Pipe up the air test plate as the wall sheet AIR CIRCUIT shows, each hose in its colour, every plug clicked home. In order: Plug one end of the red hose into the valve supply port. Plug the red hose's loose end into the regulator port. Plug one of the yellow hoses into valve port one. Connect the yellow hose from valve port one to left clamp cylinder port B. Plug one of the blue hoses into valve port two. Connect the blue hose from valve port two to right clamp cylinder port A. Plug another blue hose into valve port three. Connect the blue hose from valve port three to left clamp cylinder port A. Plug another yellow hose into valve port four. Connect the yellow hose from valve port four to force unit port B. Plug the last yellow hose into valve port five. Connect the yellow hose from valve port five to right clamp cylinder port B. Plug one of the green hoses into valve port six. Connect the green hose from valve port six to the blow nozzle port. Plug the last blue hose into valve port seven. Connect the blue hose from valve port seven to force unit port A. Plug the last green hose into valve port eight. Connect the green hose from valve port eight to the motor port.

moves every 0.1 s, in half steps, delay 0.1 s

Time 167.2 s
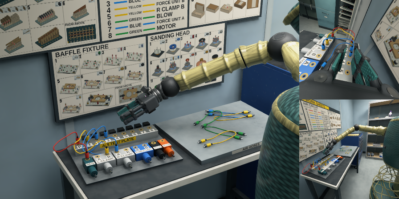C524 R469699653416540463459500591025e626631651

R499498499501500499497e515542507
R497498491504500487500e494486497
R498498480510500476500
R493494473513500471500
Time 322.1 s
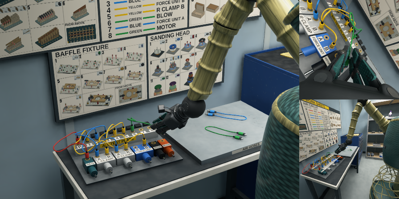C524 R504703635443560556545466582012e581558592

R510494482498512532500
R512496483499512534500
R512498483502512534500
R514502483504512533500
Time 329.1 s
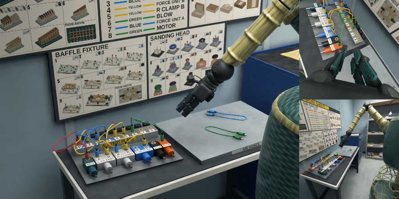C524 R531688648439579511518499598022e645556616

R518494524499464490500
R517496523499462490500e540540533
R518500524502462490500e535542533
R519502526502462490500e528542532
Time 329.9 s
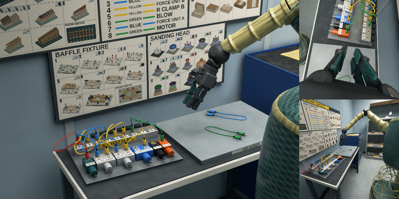C524 R539688659454587482462499593022e656572628

R519506526503464492500
R518502524504464493500e495526518
R518502524506464492500e494526517
R518504524507464493500e490522515
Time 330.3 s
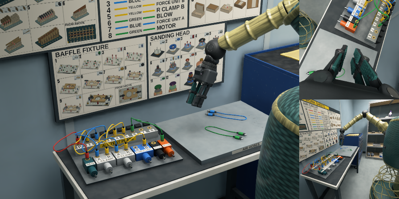C524 R544688665466590473438500578022e655578632

R518504524506462494500
R519502526506462494500
R519504526507464493500
R518504524509464495500
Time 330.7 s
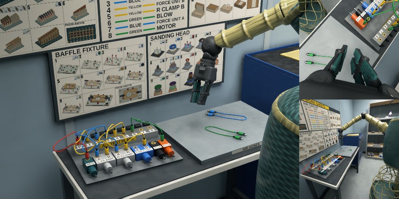C524 R548689671478593470418500558022e653581635

R518504524509462495500
R518502527510464496500
R518502527510464496500e493512507
R519504526509462497500
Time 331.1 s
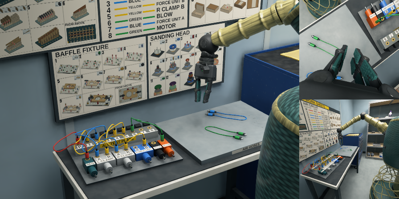C524 R552690677489595472406499533022e650583636

R519504526509462497500
R518502527510464499500
R518502524510464499500
R518504524510464499500
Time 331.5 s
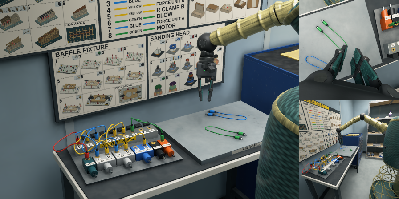C524 R557691683498597476400499505022e649585637

R516506526508464500500e506510506
R518506527510462502500e511512506
R519508526510462502500e513510504
R517508523510464502500e511508503
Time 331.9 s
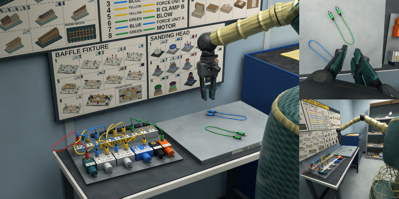C524 R561692689503599483403499477022e651588638

R517512523510464502500e513510504
R517514523508464503500
R517514523508462506500
R515516522508462506500
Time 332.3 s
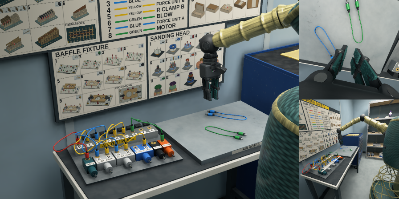C524 R564695694505599491413499451022e655590639

R515516522508464506500
R515518522508464506500
R515518522508464506500e530524508
R515518522506464506500
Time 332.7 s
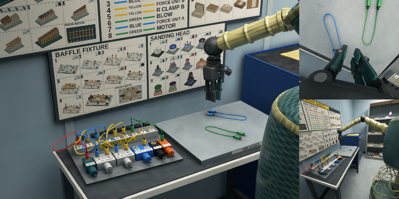C524 R568699699502600498430500428022e660594641

R515518522504464507500
R514518520505464509500
R512522516507468507500
R510526513506474506500
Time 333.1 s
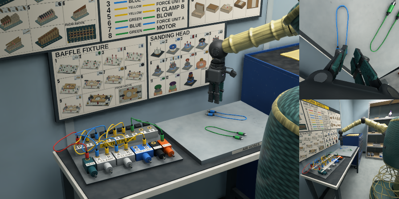C524 R571703704496600501452499412022e666599642

R505528511501482504500
R503526509500490503500
R500520503501494501500
R499514499e503510503
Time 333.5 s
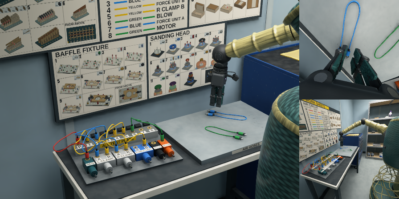C524 R572710706494600502463499407022e666603644

R499506499e503508503
hold
hold
hold
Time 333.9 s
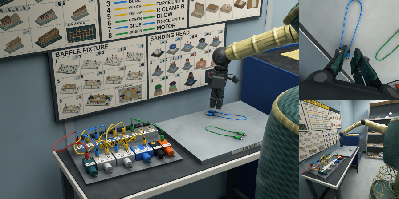C524 R572711706493600502464500407022e667604644

R499508499500498500500
R497522497500494500500
R497536497500494500500
R499544499
R497542500500498500500
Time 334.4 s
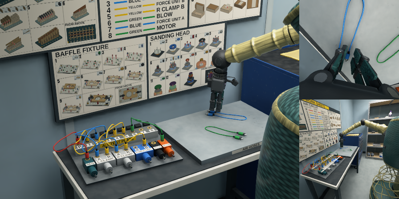C524 R572717706493600502467500406022e665607645

R497534500e491520508
R497522500e497516506
R499512499
R499506499500500500478
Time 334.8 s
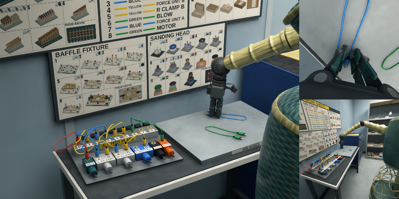C524 R572723706493600502467500405021e663610646

R499508499500500500500
hold
hold
hold
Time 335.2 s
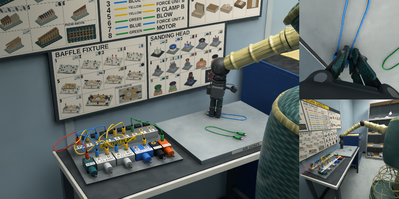C524 R571723706494600502467500405012e663610646

hold
R499502499
R499498499
R500492500499502501500
R501484501499504501500
R501478501497506503500
R503476503494508503500
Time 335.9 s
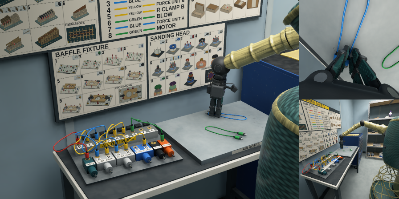C524 R572721707493600501466499406012e665609646

R503472506491510503500
R503468509490514504500
R504464510490516504500
R507460510489518505500
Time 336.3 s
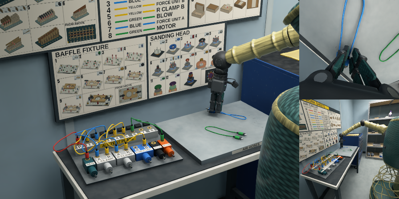C524 R572715708490599496457492410012e666608645

R507458510484522507500e517508500
R507458513481524507500
R507460516480524508500
R508458517479526509500
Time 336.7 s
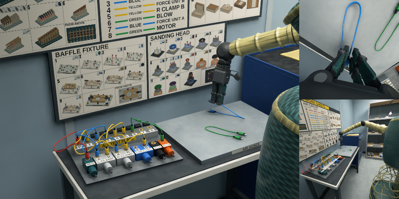C524 R574706711483598486444479420012e669609645

R510458516477526511500
R510458513476526509500
R510460513476526509500
R510460513476524509500
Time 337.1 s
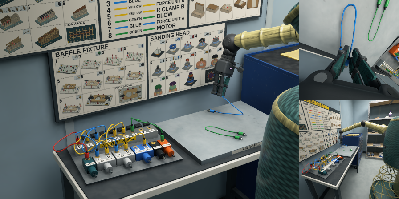C524 R576697715472592474432462438012e672611645

R510460513474522511500
R511460512474522511500e511522503
R511460512474522511500
R511460509473520512500
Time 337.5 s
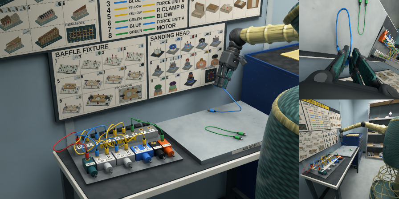C524 R579688717460584463426446459012e674615646

R513458507472520511500
R513458507470520512500
R513456507470518512500
R515458507472516511500
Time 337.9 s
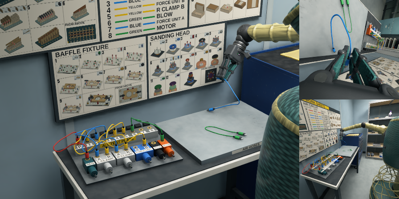C524 R582679719447570453427434483012e675618646

R514456506470516509500
R511452506470516509500
R510448504470516507500
R508448503470516504500
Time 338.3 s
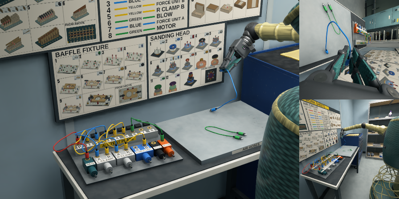C524 R585669721436555447431428508012e677620646

R507446502469514502500
R503446500469514502500
R496446496469514499500e506502500
R492446491468514498500
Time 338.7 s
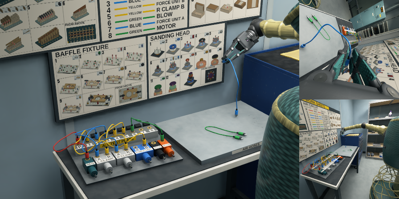C524 R586658722429541443434432532012e677620646

R485446484469514497500
R479450476469514494500
R474454467469514494500
R470460460468514495500
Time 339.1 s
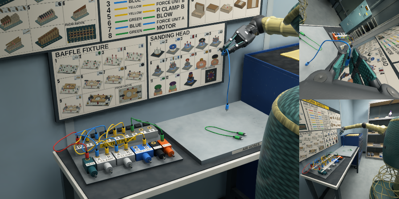C524 R582647718424531442436445554012e682617644

R467468454468514495500
R464472448468514495500
R460478441469514494500
R457484436470516495500e548498481
